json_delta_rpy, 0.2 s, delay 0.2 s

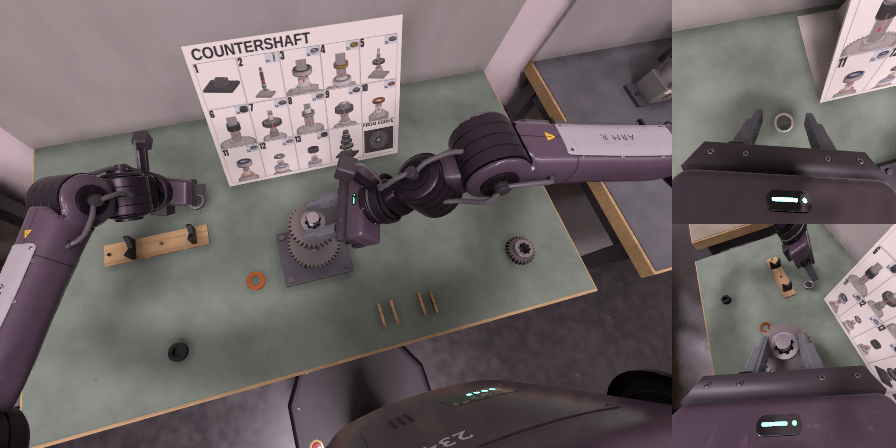R 418 63 1057, 22 67 -71, 95 -32 0, 41. L 608 300 923, 48 -16 -87, -31 -95 0, 60. Base. Camera 222 103 1577, 33 -13 -94, -26 -96 5

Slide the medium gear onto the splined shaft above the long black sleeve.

{"right": {"position": {"x": -0.3, "y": 0.1, "z": -1.3}, "grip": 0.28}}
